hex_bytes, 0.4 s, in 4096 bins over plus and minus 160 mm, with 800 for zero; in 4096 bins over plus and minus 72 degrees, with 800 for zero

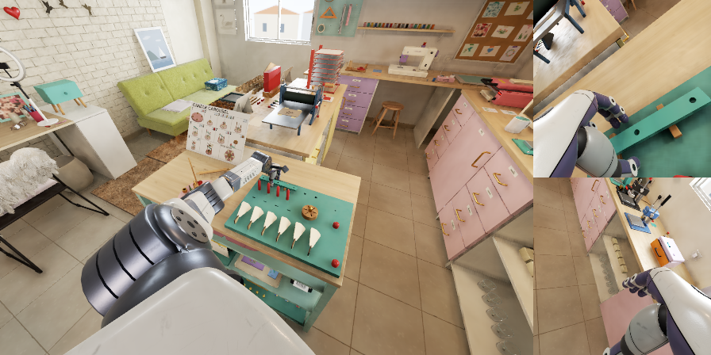R 446 295 104, 0 100 0, 93 0 38, 96, tips 15 -12 123, 21 106 124, 4 106 125, -13 107 122, -28 104 102. L 40 678 726, 3 100 -1, -42 1 -91, 48, tips 15 -15 124, 24 -78 125, 6 -78 125, -10 -40 66, -21 -39 60. Head 51 42. Camera 718, 0 67 74, 100 0 0

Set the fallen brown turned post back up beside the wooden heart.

80080080080080080000080080080080080080080080080080080080080080080078C7E46078147DA79E7F7800800800800800800800800800800800800800800800800800
